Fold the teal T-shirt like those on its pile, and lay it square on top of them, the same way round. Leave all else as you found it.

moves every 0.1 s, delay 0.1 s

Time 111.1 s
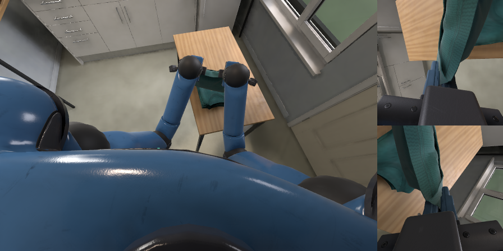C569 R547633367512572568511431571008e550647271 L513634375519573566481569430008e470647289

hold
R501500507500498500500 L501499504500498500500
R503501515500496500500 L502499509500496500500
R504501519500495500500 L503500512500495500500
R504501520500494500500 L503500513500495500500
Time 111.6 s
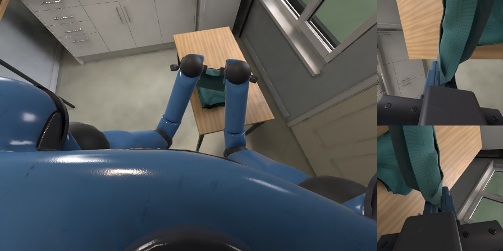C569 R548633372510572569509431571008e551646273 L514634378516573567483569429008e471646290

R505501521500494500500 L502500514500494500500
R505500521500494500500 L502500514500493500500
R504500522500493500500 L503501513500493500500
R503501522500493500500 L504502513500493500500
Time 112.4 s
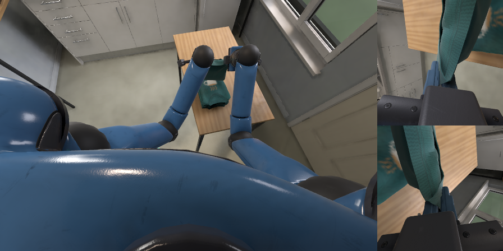C569 R551635392496573569494431572008e555640285 L517636390503573568498568427008e477641298

R502503520501493500500 L503503513501494500500
R502503520501493500500 L502503513500494500500
R501504520500494500500 L502504513500494500500
R501505521500494500500 L503506513500494500500
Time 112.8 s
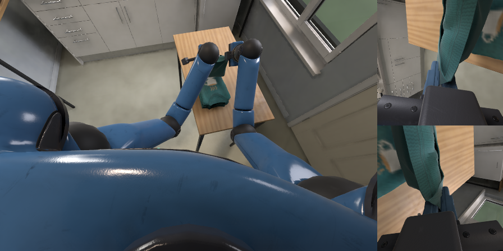C569 R552637401489572568487431571008e557636291 L518637397496573569504569428008e480638301

R501507521500494500500 L503508513500494500500
R501508519500494500500 L503509513500494499500
R501509515500495500500 L503509511500495499500
R501510511501497500500 L502510508500496500500
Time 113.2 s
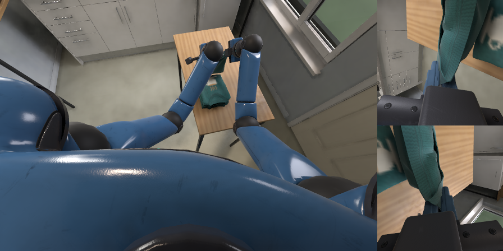C569 R553640410483573567481431570008e559631297 L519641402490573568511569428008e483635304

R501511505501498500500 L501510503
R501511500 L500511499501499500500
R502512493501499500500 L500512493502500500500
R503513488502500500500 L501512489503500500500
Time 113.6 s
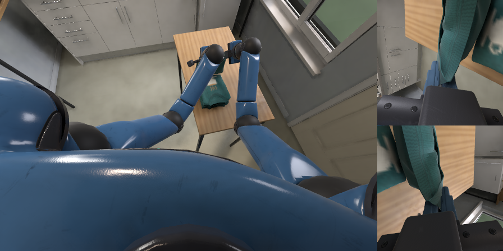C569 R553646412481572567480430569008e560630298 L520646404488572568512569429008e484635305

R503513485504500501500 L502513486503500500500
R503514484504500501500 L503513484503500500500
R504515483504500501500 L504514483504499501500
R504515483504500501500 L504515482504499501500
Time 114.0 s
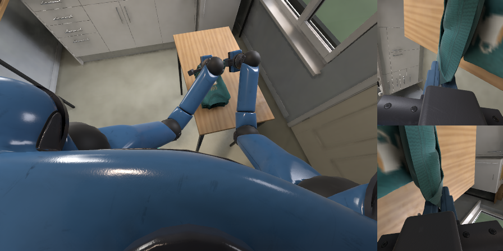C569 R555652405480568570481427565008e560637290 L521652398488569572512573432008e481640298

R504516482504500501500 L504516481504500501500
R504516482504500501500 L504517481505500500500
R504517481505499501500 L504517481505500500500
R504516482505499501500 L504515481505500501500
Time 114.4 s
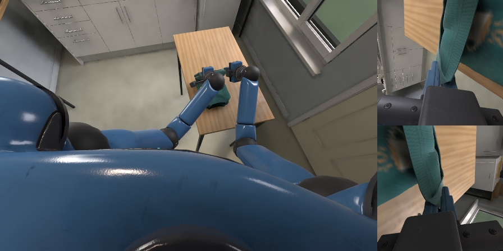C569 R556659397479563575482423561008e560644278 L523660389487564576511577437008e478644290

R505516482505500501500 L503515482506500501500
R505517483506500502500 L504515483506500501500
R504516483506500502500 L504515484506500501500
R503514484506500501500 L504515484505500501500
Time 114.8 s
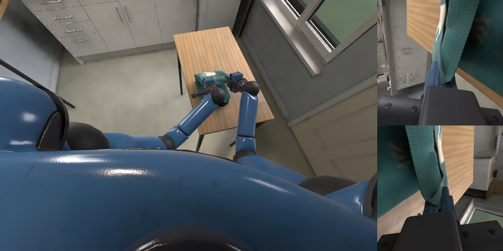C569 R559667389478557579484418554008e560649267 L524666382486557581510582444008e475648282

R503513485505500501500 L503515485505500501500
R503513487505500502500 L503513487506500501500
R503511489505500502500 L502511489505500501500
R503509490505500501500 L502509490504500500500
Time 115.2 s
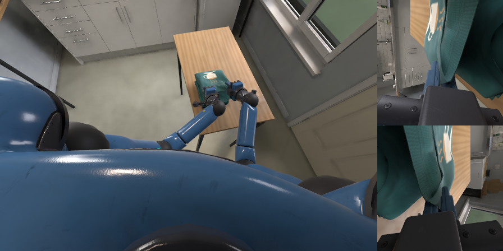C569 R560673383476550584486413548008e560651257 L526673376485550585508587451008e472650277

R502508491505500501500 L502509491504500500500
R501509492504500501500 L503509492505500501500
R502507493504500501500 L502508492504500501500
R502506493503500501500 L501507493503500500500
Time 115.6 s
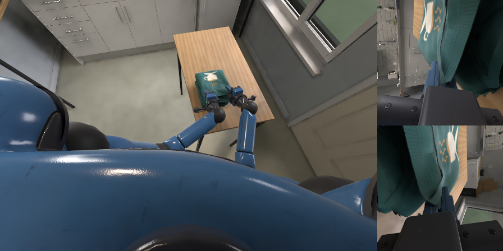C569 R561676380476544587487410542008e559653251 L527677372484544588508590457008e471650274

R502506493503500501500 L501506494503500500500
R501506494503500501500 L501506494503500501500
R501505495503500501500 L501504495503500501500
R501503497503500500500 L501503496503500500500
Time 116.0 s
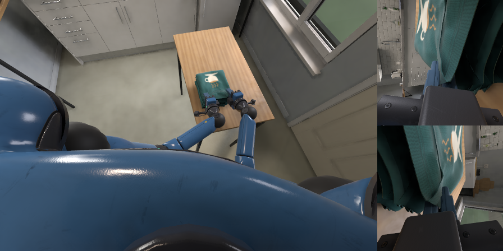C569 R562679377475540588489408538008e559653247 L527680369484540590507592461008e470651272

R500502498
hold
hold
R500500500
hold
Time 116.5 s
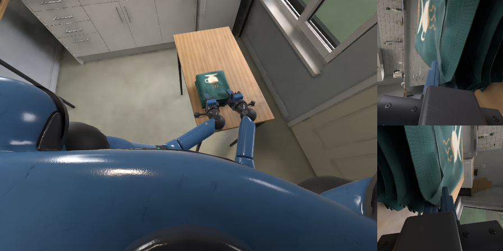C569 R562680376475538589489407536008e558653246 L528680368484538591507592462008e470651272

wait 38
R500500500500500500505 L500500500500500500515
R499499500 L500499500500500500505
R499499500500500500512 L500499500500500500512
R499498501 L499498501
R499499501500500500504 L499499501
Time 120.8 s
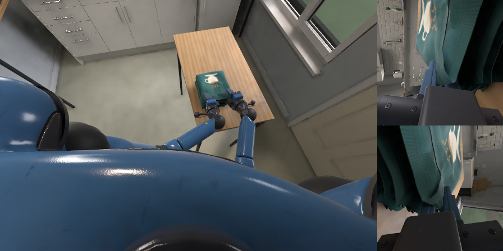C569 R562679376475538589489407536020e558653246 L528679369484538591507592462022e470651272

R499497502 L499497502500500500504
R500498502 L499497501
R505498500499500500500 L496499496
R511500496 L492500491499500500500
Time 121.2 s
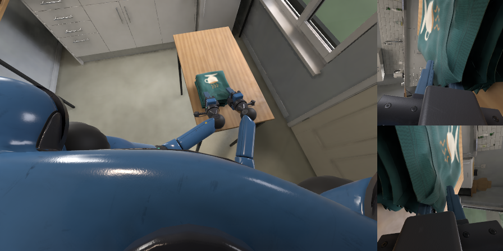C569 R561679377475538589489407536024e558653246 L527679369484538591507592462024e469651272

R515500494499500500500 L490501489
R516500494499500499500 L490501488499500500500
R516499494498499499500 L489501487498500500500
R516500493 L488501487497500500500
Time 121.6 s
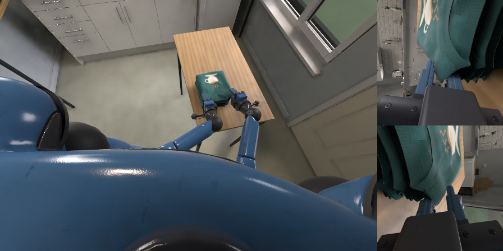C569 R566678375475539589489408537024e559653246 L524679365484539591507592462023e465652269

R515499493498499499500 L488501487497501500500
R514499493497499499507 L489500487498501499507
R513498492496499499500 L490498487497501499500
R512496491496499498514 L493495487495501500514
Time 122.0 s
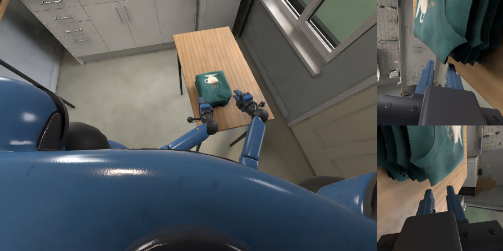C569 R574678371474543587487410541024e560653246 L518679359486543589507590458024e458653264

R512493491495499498500 L495493487495502500500
R511491491495498499506 L495491487495502499519
R509489491495498499500 L495490488495501499500
R508488492495499498509 L496489489494501499508
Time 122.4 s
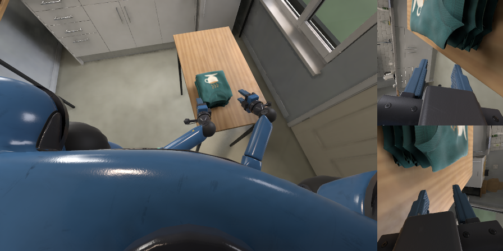C569 R579676367473549583484413546045e561653247 L516676353489550586507587451045e454654262

R507487493494499497500 L497488491494501499500
R506487495493498497508 L497487493493501500509
R504486496493498498500 L496486494492502500500
R503485496493499498508 L497485494493502499508
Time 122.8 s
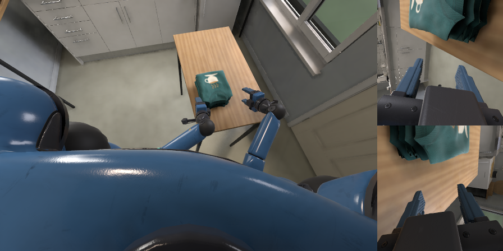C569 R582670364473557577480418554062e562653249 L514671349491558581506582443062e452654261

R503484496492499497500 L497484495493501499500
R503484497493498497500 L497483497493501499500
R502489499496499499500 L499489498
L500497499498500500500
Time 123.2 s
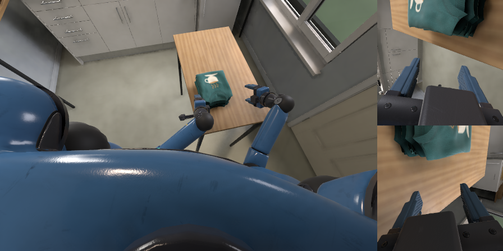C569 R583663363474566570476425562070e565652254 L513664347494567574506575434070e454654262

hold
hold
R501497498499500499503 L498497498499500500503
R504494496498501499507 L496494496498501500507
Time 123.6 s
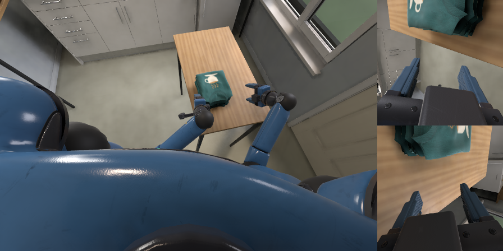C569 R584662363474567569476426563070e565651255 L513663346494568573506573432070e454654262

R506492496497502499500 L494492495497502500500
R507492495496502499505 L493491493496502500512
R508490495496502499500 L492490492496502500500
R508488495496503499505 L491490491496503500505
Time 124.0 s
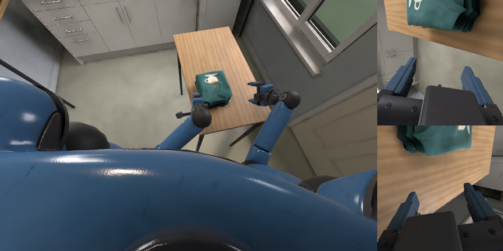C569 R586659361477571567476429566082e566651257 L510660344496571570504570429082e454654262

R508488494495503498500 L491489491496503500500
R508488494495503498504 L491488491495502500504
R508488494496502499500 L492489492495502500500
R508490494496502499503 L492490494496502500503
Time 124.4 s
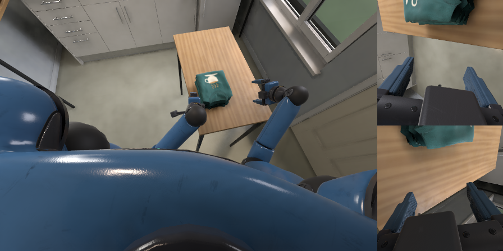C569 R590654358481576563477435572091e568650260 L506655340499576565501565424091e453654262

R507492496497502499500 L493492494497502500500
R505493497498502499500 L494493495497501500500
R502496498 L497496497498501500500
hold
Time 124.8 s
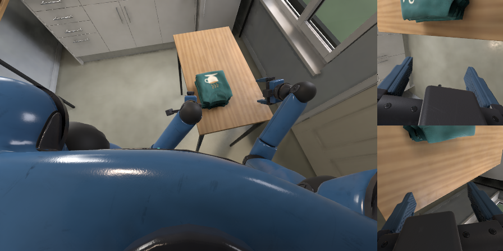C569 R593650356484579560479438576094e570649263 L503651337501579561499561421094e453654262

hold
hold
hold
hold
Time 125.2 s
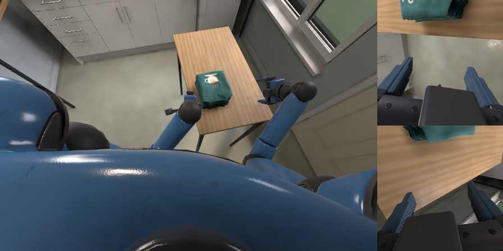C569 R593650356485579560479438576094e570649263 L503651337501579561499561421094e453654262

hold
hold
hold
hold
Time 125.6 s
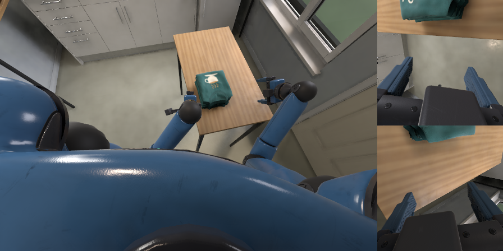C569 R593650356485579560479438576094e570649263 L503651337501579561499561421094e453654262

done
